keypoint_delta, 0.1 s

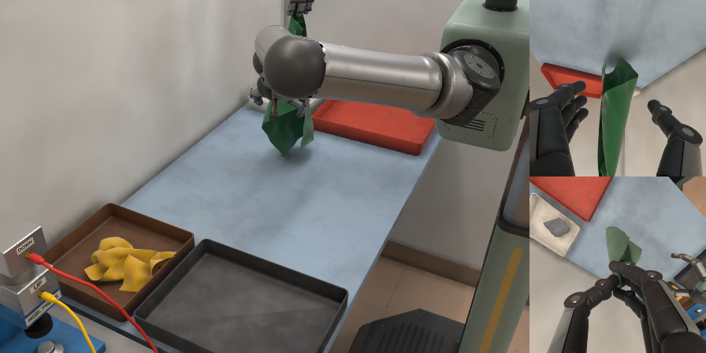R 90 464 1473, 0 100 1, 20 1 -98, 0, tips 0 -7 143, 23 -3 144, 0 10 148, -23 -2 144. L 40 644 1279, 12 76 64, -98 0 18, 90, tips 0 54 145, 23 -53 147, 0 -53 146, -23 -53 147. Base. Camera 933, 0 56 83, 100 0 0

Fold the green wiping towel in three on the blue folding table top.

R495499502500500500499500499t500507497i500501500m500490496r500500499 L500505503495498502504498503t500500500i500501500m500500500r500500500 B500500500
